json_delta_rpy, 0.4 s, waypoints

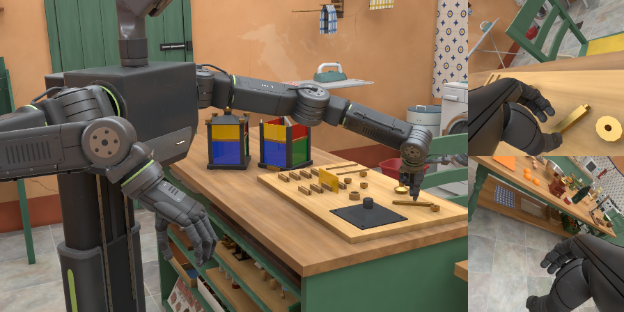R 416 -343 226, 0 0 -100, 94 34 0, 40, tips 13 13 104, 18 66 105, 3 66 106, -10 66 102, -23 68 92. L 569 555 53, -1 -1 -100, 26 -97 0, 22, tips 13 -22 104, 20 -57 105, 5 -57 105, -8 -34 56, -18 -33 50. Base. Camera 848 -927 572, -49 83 -26, 87 50 -3

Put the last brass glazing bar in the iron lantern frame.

{"right": {"position": {"x": 0.4, "y": -0.3, "z": -0.3}, "rotation": {"roll": 0.0, "pitch": 0.1, "yaw": 0.0}, "thumb": {"thumb_x": 0.1, "thumb_y": 0.0, "thumb_z": -0.1}, "index": {"index_x": 0.0, "index_y": 0.2, "index_z": -0.1}, "middle": {"middle_x": 0.0, "middle_y": -0.1, "middle_z": 0.0}, "ring": {"ring_x": 0.0, "ring_y": 0.6, "ring_z": -0.1}, "little": {"little_x": 0.2, "little_y": -0.3, "little_z": 0.0}}, "left": {"position": {"x": 1.9, "y": 0.3, "z": -22.0}, "rotation": {"roll": 0.2, "pitch": 0.0, "yaw": 0.0}, "grip": 0.26, "thumb": {"thumb_x": -0.2, "thumb_y": -0.2, "thumb_z": 0.2}, "index": {"index_x": 0.0, "index_y": 0.4, "index_z": 0.2}, "middle": {"middle_x": 0.0, "middle_y": 1.0, "middle_z": 0.0}, "ring": {"ring_x": 0.0, "ring_y": 0.0, "ring_z": -0.1}, "little": {"little_x": 0.2, "little_y": 0.0, "little_z": 0.1}}, "base": {"forward": 0.0, "left": 0.1, "turn_left": 0.0}}
